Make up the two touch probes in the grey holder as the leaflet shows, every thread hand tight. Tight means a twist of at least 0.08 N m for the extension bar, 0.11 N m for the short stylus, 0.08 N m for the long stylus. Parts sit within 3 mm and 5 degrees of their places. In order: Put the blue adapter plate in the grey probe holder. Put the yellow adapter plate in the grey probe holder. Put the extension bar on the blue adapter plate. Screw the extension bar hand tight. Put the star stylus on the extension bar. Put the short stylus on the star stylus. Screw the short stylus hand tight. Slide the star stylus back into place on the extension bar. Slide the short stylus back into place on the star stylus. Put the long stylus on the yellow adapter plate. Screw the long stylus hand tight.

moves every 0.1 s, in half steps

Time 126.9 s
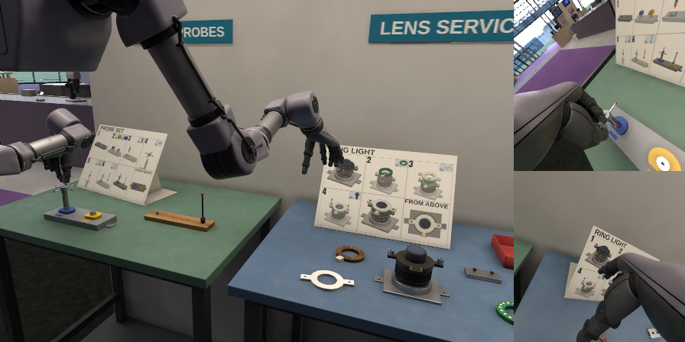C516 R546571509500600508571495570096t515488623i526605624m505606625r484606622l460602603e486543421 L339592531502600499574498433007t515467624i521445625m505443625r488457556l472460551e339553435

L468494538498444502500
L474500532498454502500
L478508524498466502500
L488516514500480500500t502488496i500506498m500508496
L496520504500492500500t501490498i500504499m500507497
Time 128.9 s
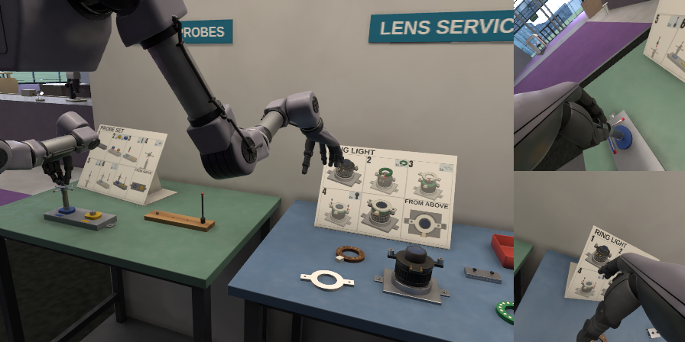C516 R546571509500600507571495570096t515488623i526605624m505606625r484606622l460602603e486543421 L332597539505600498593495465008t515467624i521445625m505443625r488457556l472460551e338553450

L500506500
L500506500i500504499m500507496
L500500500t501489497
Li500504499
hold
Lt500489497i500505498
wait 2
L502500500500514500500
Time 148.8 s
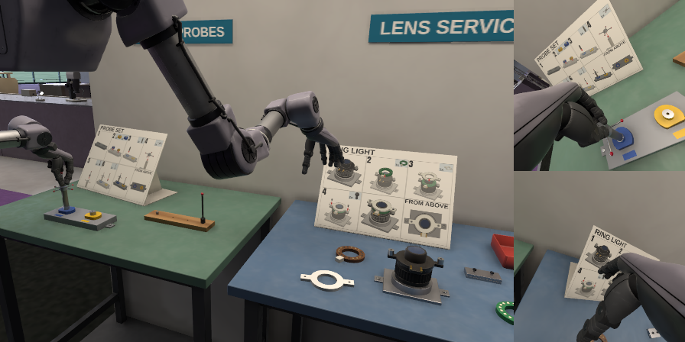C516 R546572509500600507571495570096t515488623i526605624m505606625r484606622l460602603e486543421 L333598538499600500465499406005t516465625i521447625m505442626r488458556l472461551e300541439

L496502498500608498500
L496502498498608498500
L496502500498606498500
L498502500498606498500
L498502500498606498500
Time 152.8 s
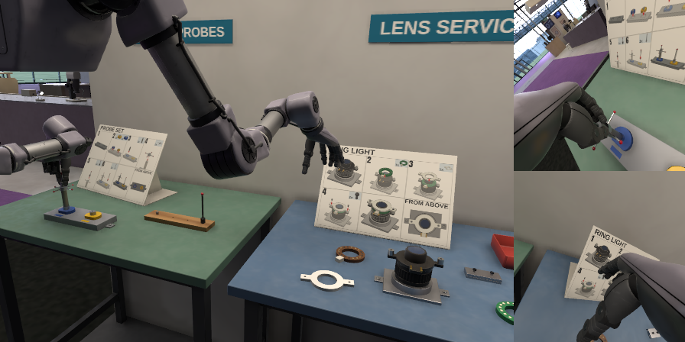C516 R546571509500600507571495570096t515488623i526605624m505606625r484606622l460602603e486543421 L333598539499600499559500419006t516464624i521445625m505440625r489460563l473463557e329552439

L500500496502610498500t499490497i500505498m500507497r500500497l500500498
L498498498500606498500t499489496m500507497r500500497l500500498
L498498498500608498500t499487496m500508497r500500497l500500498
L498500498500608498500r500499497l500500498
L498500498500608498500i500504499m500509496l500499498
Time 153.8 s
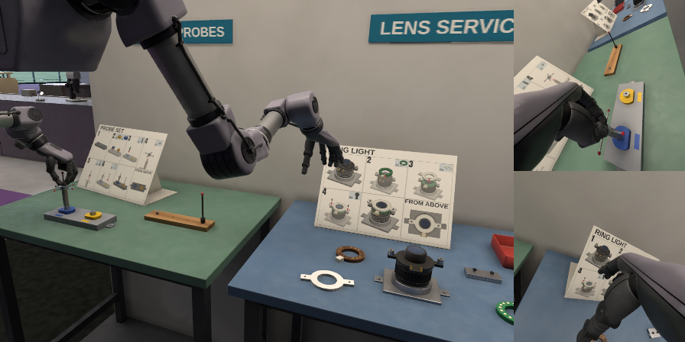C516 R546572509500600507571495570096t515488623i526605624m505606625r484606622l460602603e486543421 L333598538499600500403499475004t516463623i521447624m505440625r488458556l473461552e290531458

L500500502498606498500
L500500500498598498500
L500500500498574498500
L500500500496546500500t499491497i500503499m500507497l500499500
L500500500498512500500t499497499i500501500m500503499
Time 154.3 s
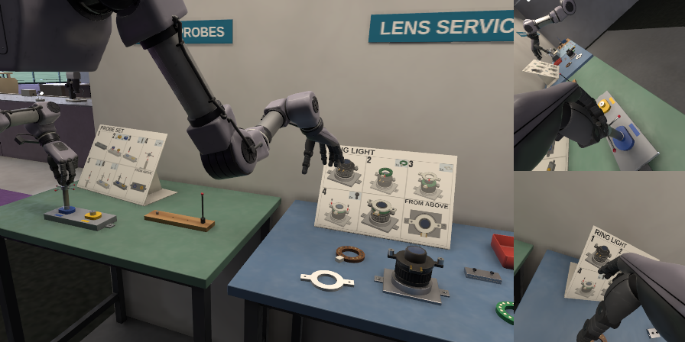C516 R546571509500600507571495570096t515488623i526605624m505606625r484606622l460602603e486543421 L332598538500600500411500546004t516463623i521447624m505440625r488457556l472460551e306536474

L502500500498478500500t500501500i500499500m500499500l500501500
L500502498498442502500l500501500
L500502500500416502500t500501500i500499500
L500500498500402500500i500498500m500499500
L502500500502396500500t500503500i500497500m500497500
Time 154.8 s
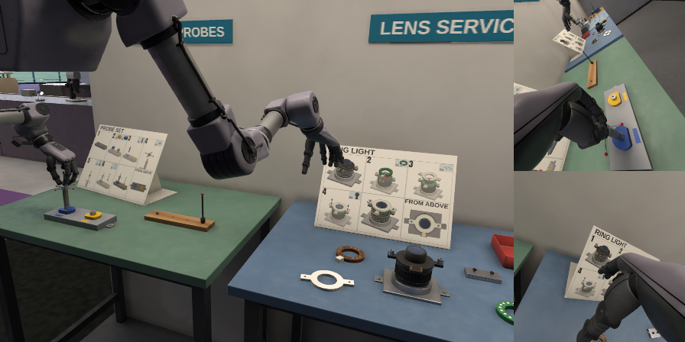C516 R546572509500600507571495570096t515488623i526605624m505606625r484606622l460602603e486543421 L333598538499600499400499494008t516465624i521445624m505438625r488457556l472461551e294532463

L502500500502394500500t500506500i501491501m500494500r500501503l500501502
L504500500502392498500i501490501m500496500r500503506l500501505
L504500500502390498500m500499500r500503507
L504500502504390500500t499502501m500501500r500501506l500501505
L504498502504390502500r500500504
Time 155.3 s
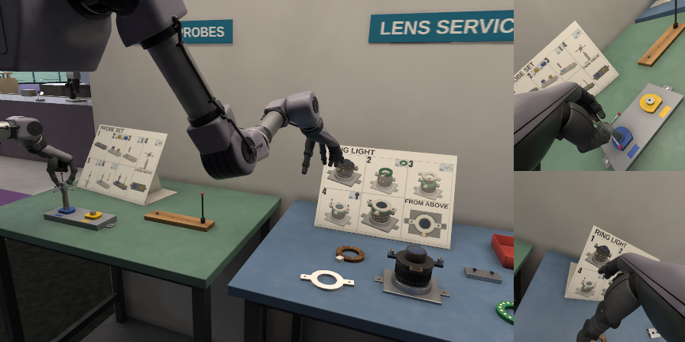C516 R546571509500600507571495570096t515488623i526605624m505606625r484606622l460602603e486543421 L333598538500600498448499415022t515471624i522435625m505434625r489460563l473462557e294537443

L502498502502390502500
L502500502502390502500l500500501
L502500504502392504500r500500501
L500502502500390504500
L500500502500392502500t500497500i500501500m500502500
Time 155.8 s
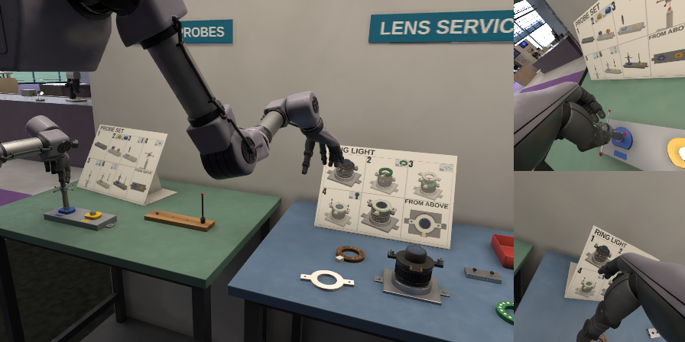C516 R546571509500600507571495570096t515488623i526605624m505606625r484606622l460602603e486543421 L333598539501600500533499405023t515472625i522434625m505434625r489460566l473463559e323551437

L500500502500394502500t500493500i500504500m500505500
L500500502500404504500m500505500
L500498502500424504500t500494500i500504500m500505500
L500498502498452504500t500498499i500504500m500505500
L500500500498476502500i500504500m500501499
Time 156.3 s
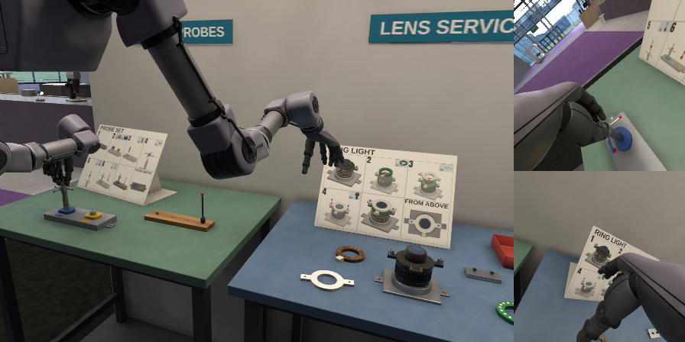C516 R546571509500600507571495570096t515488623i526605624m505606625r484606622l460602603e486543421 L333598539500600500592500461011t515466625i522440625m505439626r489460566l473463559e340553449

Li500505500m500500499
Lt500499500i500505500
Li500505500
L500500500500502500500t501496499i500501499m500502499
L500500500500514500500t501491497i500502498m500504498r500500498l500499499
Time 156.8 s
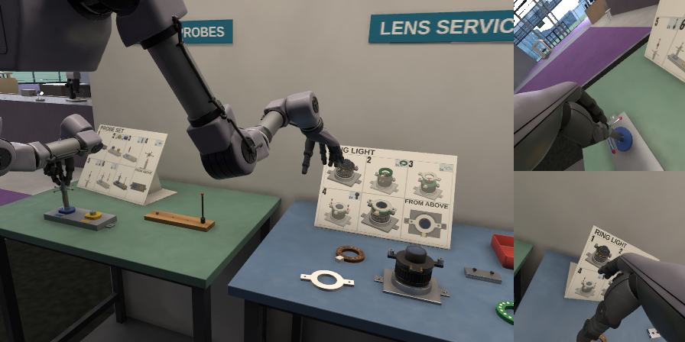C516 R546571509500600507571495570096t515488623i526605624m505606625r484606622l460602603e486543421 L333598539500600500593500464009t515467625i521444626m505439625r489460566l473463559e341553450

L500500498500532500500t501490497r500500497l500500497
L500500498500562500500t501490497i500504499m500505498r500500497
L500500498500586500500t501490497i500505499m500506498r500500497l500500498
L500500498500602500500t501488496i500506498m500507498r500500497l500500498
L500498498500606498500t500487495m500507497r500500497l500500498
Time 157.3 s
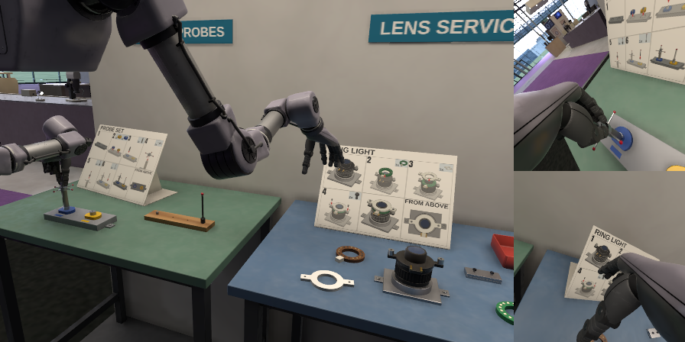C516 R546571509500600507571495570096t515488623i526605624m505606625r484606622l460602603e486543421 L333598539499600499566500425006t516464624i521445625m505440625r489460562l473462556e329552439

L498500498500608498500t500485495i500506498m500507497r500500497l500500498
L498500498500608498500r500499497l500499498
L500498498500608498500t500485495m500508497l500499498
L498500498500608498500r500499498l500499498
L498500500500604496500
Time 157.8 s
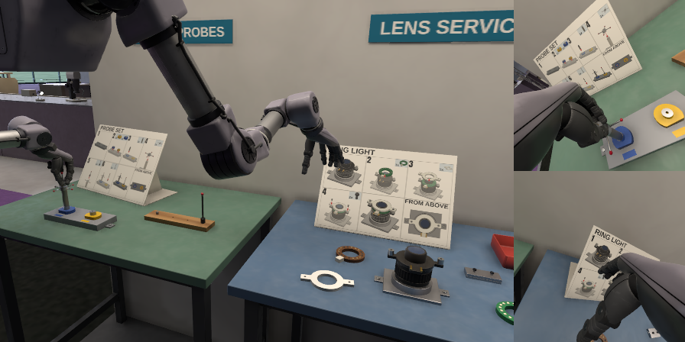C516 R546572509500600507571495570096t515488623i526605624m505606625r484606622l460602603e486543421 L333598538499600500465499406005t515463624i521446625m505440625r488459557l473461552e300541439

L498500500500606496500
L496500500498608498500r500499499l500499499
L496500500498606498500
L498500500498606498500
L498500500498608498500
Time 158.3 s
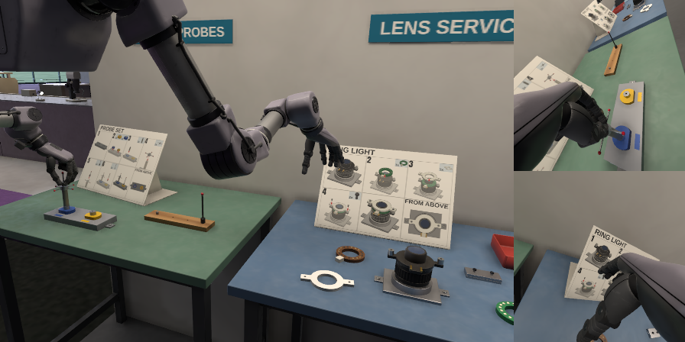C516 R546572509500600507571495570096t515488623i526605624m505606625r484606622l460602603e486543421 L333598538499600500403499475005t515463624i521446625m505440625r488457556l472460551e290531458

L500500502498604498500
L502500502498600498500
L502500500496576498500
L502500500496550500500t500489496i500504498m500507497
L500500500498512502500t500496499i500501499m500502499
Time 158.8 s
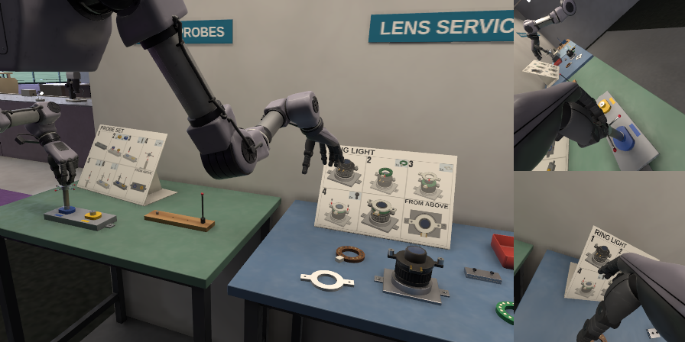C516 R546571509500600507571495570096t515488623i526605624m505606625r484606622l460602603e486543421 L333598538501600500412500547005t515463624i521446625m505440625r488457556l472460551e306536474

L500500500500478502500t500501500i500499500m500499500
L500500498500442500500
L500502498500416500500t500501500i500499500
L500502498500400500500i500499500m500499500
L502500500500394500500t500502500i500497501m500497500
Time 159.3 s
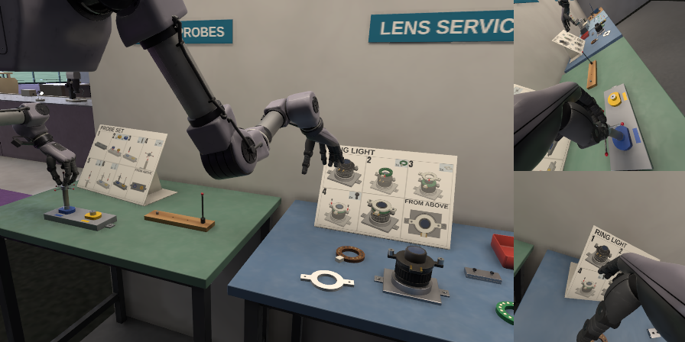C516 R546572509500600507571495570096t515488623i526605624m505606625r484606622l460602603e486543421 L333598538499600500400499495010t515466624i521444625m505438626r488457556l472460551e294533463

L502498500502392498500t500507500i501490501m500494500r500501503l500501502
L504500500502390498500i501489500r500502506l500501504
L504500500502392500500t500504500i501493500m500499500r500503506l500501504
L506500502502390500500i500498500r500501506l500501505
L504500502504392500500r500500504l500501504
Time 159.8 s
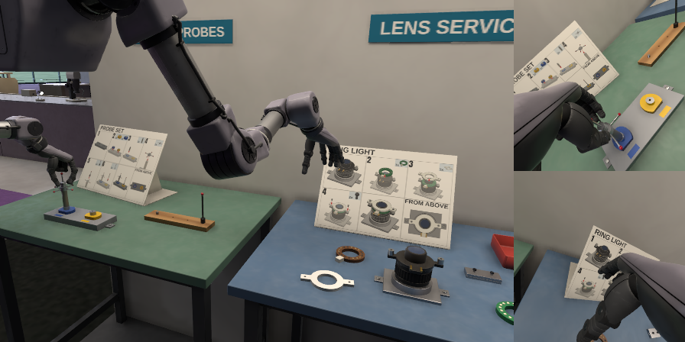C516 R546571509500600508571495570096t515488623i526605624m505606625r484606622l460602603e486543421 L333598538500600498440499420024t515472624i522433625m505433625r489460562l473462555e295537443

L502500502504390502500i500501500r500500503l500501503
L502500502502390502500l500500502
L502500504500390502500r500500501
L500500504500390504500
L500500502500392504500t500499500i500502500m500502500
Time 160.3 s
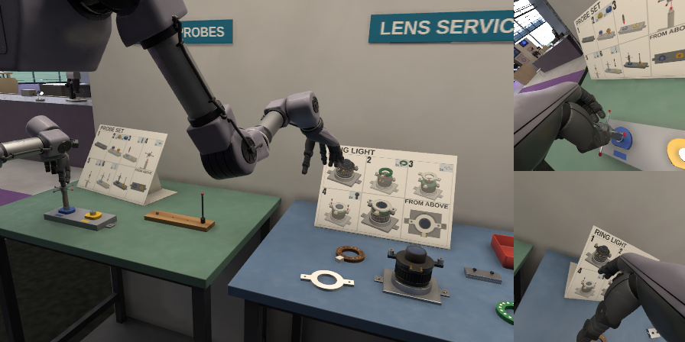C516 R546571509500600507571495570096t515488623i526605624m505606625r484606622l460602603e486543421 L333598539501600499533499406023t515472624i522434625m505434625r489460566l473462559e323551437

L500500502500396504500t500495500i500505500m500505500
L500500502500404504500m500505500
L500498502500426502500t500496500i500505500m500506500
L500498500500450502500t500496500i500505500m500506500
L500500498498476502500t500496500i500505500m500500499
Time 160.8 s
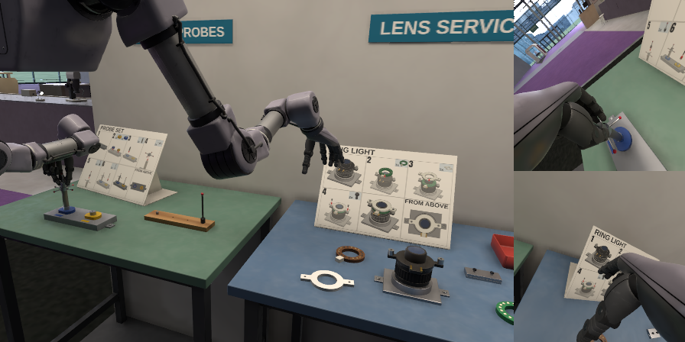C516 R546571509500600507571495570096t515488623i526605624m505606625r484606622l460602603e486543421 L333598539500600501592500461011t515467624i522441625m505440626r489460566l473462559e340553449

Lt500501500i499505500m500499499
Li499505500
Lt500497499i500501499m500502499
L500500500t501492498i500503498m500504499r500500499l500500499
L500500500500502500500t501490498m500504499r500500497l500500497
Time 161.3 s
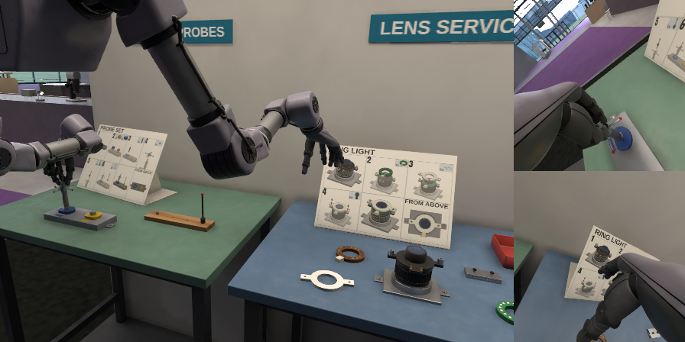C516 R546571509500600507571495570096t515488623i526605624m505606625r484606622l460602603e486543421 L333598539500600500593500465008t515466624i521445625m505440625r489460566l473462559e341553450

L500500500500514500500t501491497i500504498m500505498
L498502500500532500500t501490497i500505498m500506497r500500497l500500498
L498502498500560500500t501490497m500507497r500500497l500500498
L500500498500586500500t500489496i500505498m500507497l500500498
L500500496500602500500t500487496i500506498m500508497r500500497l500500498
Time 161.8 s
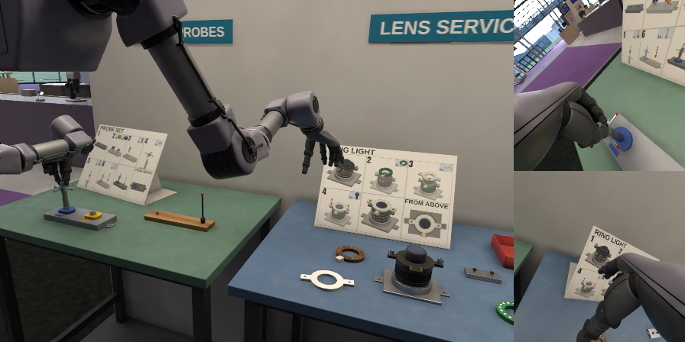C516 R546571509500600507571495570096t515488623i526605624m505606625r484606622l460602603e486543421 L333598539500600499578500438006t516464624i521446624m505440625r489460561l473462555e334553442

L500500498500608498500t500486495l500499498
L498500498500608498500t500485495m500509496r500499497l500499498
L498500498500606498500l500499498
L498502496500610498500r500499498l500499498
L498502498500608498500
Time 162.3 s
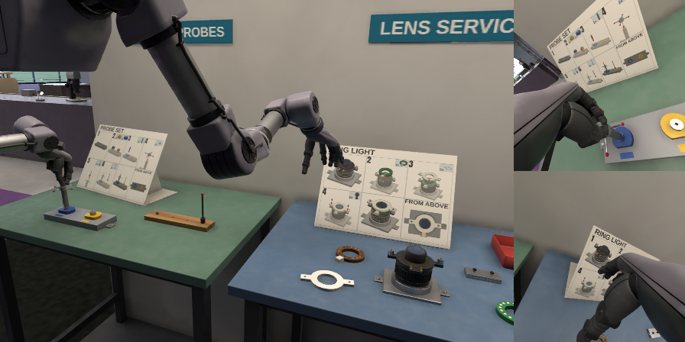C516 R546572509500600507571495570096t515488623i526605624m505606625r484606622l460602603e486543421 L333598539499600499484499401005t516464624i521447624m505441625r488459557l472461552e306544437

L498502498500608498500
L498500498500608496500r500498499l500499499
L496502498498608496500
L496502500498608498500
L498500502498606498500
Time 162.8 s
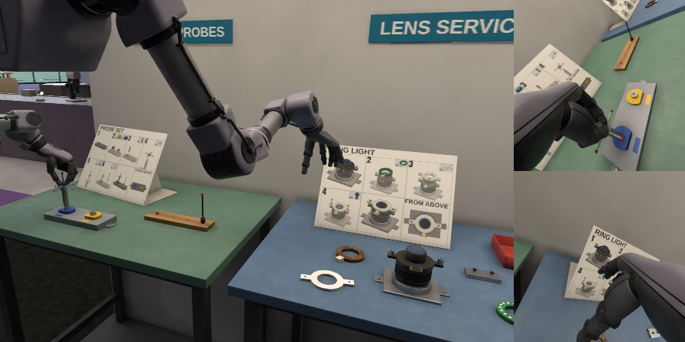C516 R546572509500600507571495570096t515488623i526605624m505606625r484606622l460602603e486543421 L333598538498600500410499456004t516464624i521447624m505441625r488457556l472460550e289531454

L498500500498608498500
L500502500498604498500
L500502500498600498500
L500500502498578498500
L502500500498548500500t499489496i500503499m500507497
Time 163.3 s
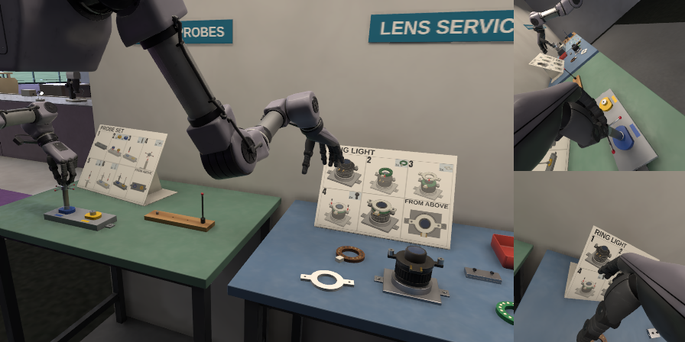C516 R546571509500600507571495570096t515488623i526605624m505606625r484606622l460602603e486543421 L332598538500600501409500541004t516463624i521447624m505440625r488457556l472460550e304535473

L502500500498510500500t500496499i500501500m500503499
L500502500498478500500t500501500i500499500m500500499
L498502500498442502500m500500499
L500502498500416502500t500501500i500499500m500499500
L502502498500402500500i500498500
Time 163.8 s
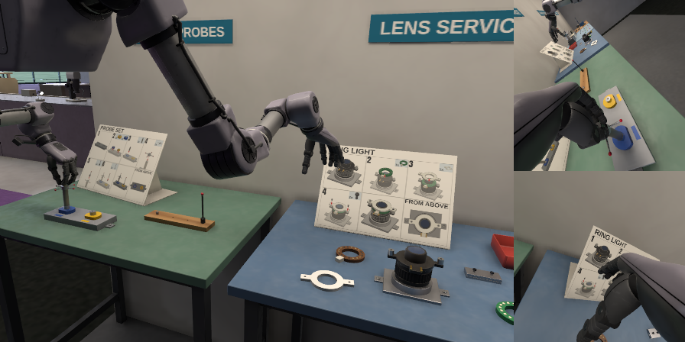C516 R546571509500600507571495570096t515488623i526605624m505606625r484606622l460602603e486543421 L332598538499600500401499512008t516466624i521446624m505439625r488457556l472460550e298534467

L502500498502396498500t500502500i500497500m500497500
L504500500502392500500t500506500i501490501m500494500r500501503l500501502
L504500500502392500500t500506500i501489501r500503506l501502505
L504500502504392498500m500498500r500503507l501502506
L504498502504394500500i500497500m500501500r500501506l500502505
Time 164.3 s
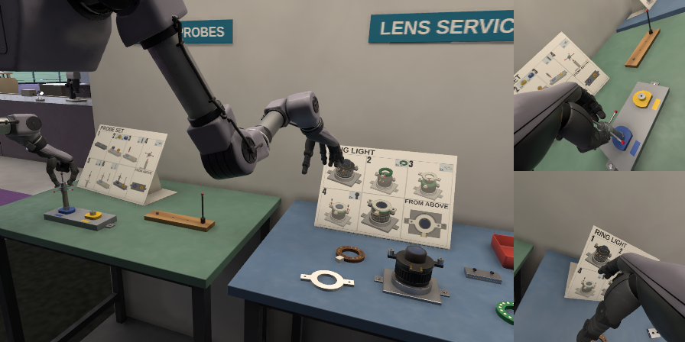C516 R546571509500600507571495570096t515488623i526605624m505606625r484606622l460602603e486543421 L333598538499600498426498433022t515471624i522435625m505433625r489459560l473461554e291534446

L504498502502392500500r500500504l500501504
L504500502502392502500
L500500502502390502500
L502500502502390502500r500500501
L500500504502390504500
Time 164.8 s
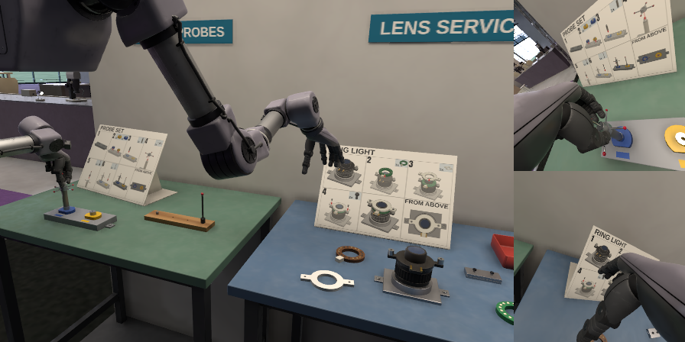C516 R546572509500600507571495570096t515488623i526605624m505606625r484606622l460602603e486543421 L333598539501600499524499403023t515472624i522434625m505434625r489460565l473463559e317549436

L500500504500392504500t500499500i500501500m500501500
L500500502500398504500t500496500i500504500m500504500
L500500502500404502500m500504500
L502498500500426502500t500496500i500504500m500505500
L500498500498452502500t500497500i500504500m500505500
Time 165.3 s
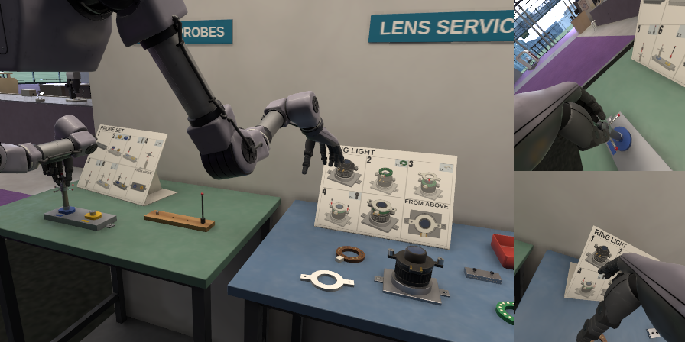C516 R546571509500600508571495570096t515488623i526605624m505606625r484606622l460602603e486543421 L333598539501600501589499455015t515468624i522438625m505438625r489460566l473463559e339553447

L500500500498474502500t500497500i500504500m500505500
Lt499497500i500504500m500499500
Lt500501500i500505500
Li500505500
Lt500502500i500505500
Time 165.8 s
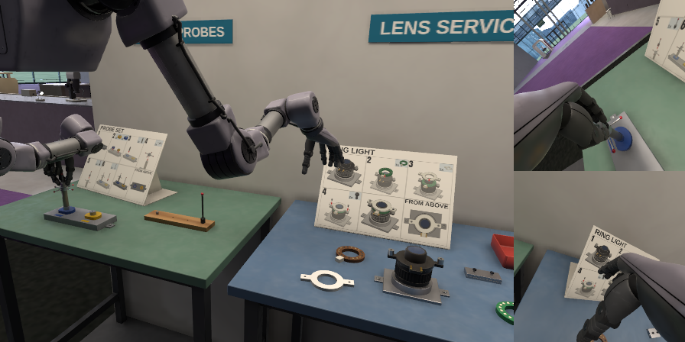C516 R546572509500600507571495570096t515488623i526605624m505606625r484606622l460602603e486543421 L333598539500600500594500465011t515467624i521444626m505439625r489460566l473463559e341553450

Lt500495499i500501499m500503499
Lt501490498i500502498m500505498r500500497l500499498
Lt501492498l500500497
Lt500493498i500503499r500500497
Lt500492498i500503499m500506498r500500497l500500498
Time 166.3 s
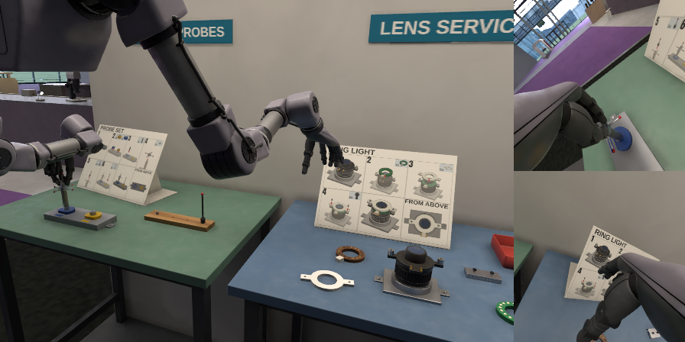C516 R546571509500600507571495570096t515488623i526605624m505606625r484606622l460602603e486543421 L333598539500600500594500465006t515464624i521446624m505440625r489460563l473463556e341553450

Lt501488496i500505498m500508497l500500498
Lt502481493i499508497m500511495r500500497l500500498
L500500498500502500500t502480492m500512494r500499497l500499498
L500500498500508500500t502480492i499507497m500514494l500499498
L500500498500518500500r500499498l500499498
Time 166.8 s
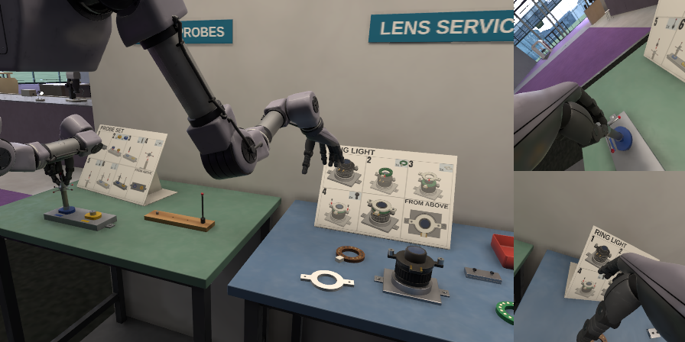C516 R546571509500600507571495570096t515488623i526605624m505606625r484606622l460602603e486543421 L333598539500600500593500463002t516462623i521450623m505440625r488459558l473462553e341553449

L500502500500530500500t501480492m500515493r500499498l500499498
L500502500500540500500t501479491
L498500498500542500500t501477490i499506498m500516492r500499499l500499499
L498500498500544500500t502475488i499508497m500518491r500499499
L500502498500544500500
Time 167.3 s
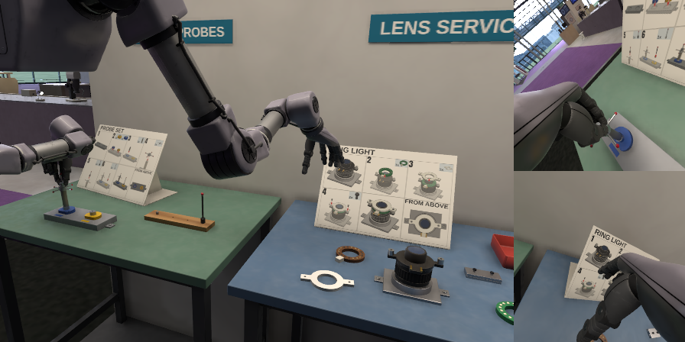C516 R546571509500600507571495570096t515488623i526605624m505606625r484606622l460602603e486543421 L333598539499600500575500434001t516461623i521451623m505440625r488457556l472460551e335553442

L500502498500544498500t501474488
L500502498500546498500t501475489i499510496
L500502498500546500500
L500502498500544500500
L500502498500544498500
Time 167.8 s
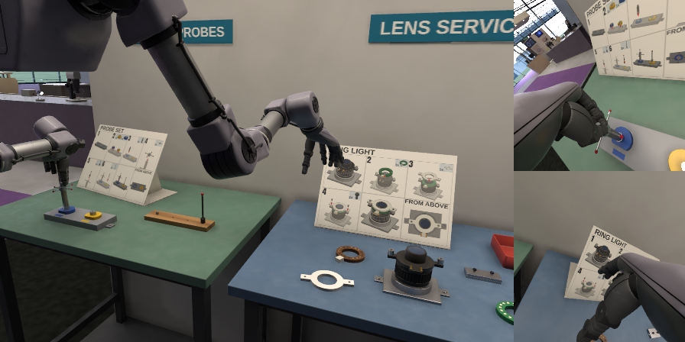C516 R546571509500600507571495570096t515488623i526605624m505606625r484606622l460602603e486543421 L334598539499600500543500410000t516461623i521452624m505440625r488457556l472460551e325551437

L498502498500544498500
L498502498500544500500t501474488i499510495m500519491
L498502498500546500500
L498502498500544498500
L498502498500544498500
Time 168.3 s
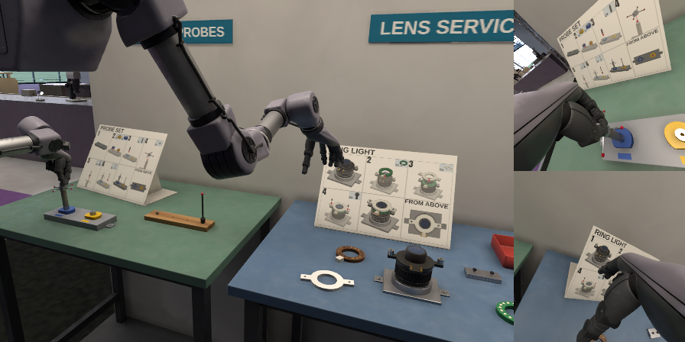C516 R546571509500600507571495570096t515488623i526605624m505606625r484606622l460602603e486543421 L333598539499600500504500400000t516461623i521452623m505441625r488457556l472460551e312547436

L498502498498544498500
L498502498498544500500
L498502498500542500500
L500502498500534498500
L498502500500524498500
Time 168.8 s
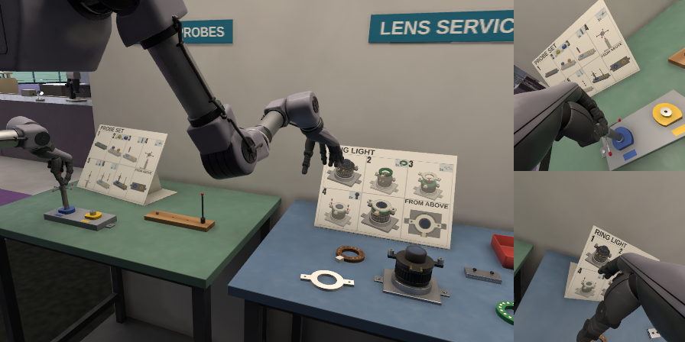C516 R546571509500600507571495570096t515488623i526605624m505606625r484606622l460602603e486543421 L333598538499600500470500404000t516461623i521452623m505441625r488457556l472460551e300541438

L498502500t503472487m500516492
Lt505476488i499513494m500506497
Li499513494
Lt501503502i500500501m500496504r500503510l501502509
Lt501501503m500498504
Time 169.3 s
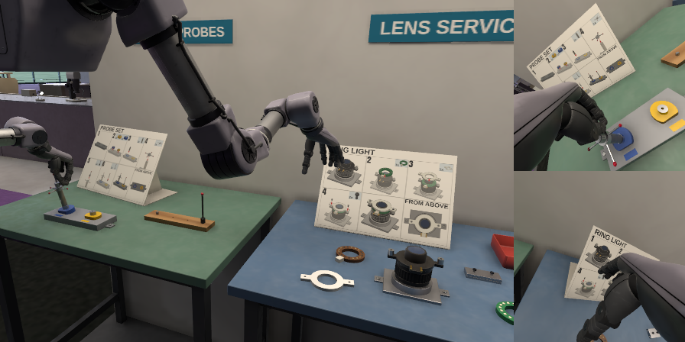C516 R546571509500600507571495570096t515488623i526605624m505606625r484606622l460602603e486543421 L333598538500600500464500407000t515457623i521449625m505450622r488458558l473461553e299540439

Lt501500502m500498503
Lt502488496i499508497m500504498r500500501l500500501
Lt501492497i500505498m500503498r500500497l500500497
Lt500496499i500503499m500501500
Lt501497499l500500499
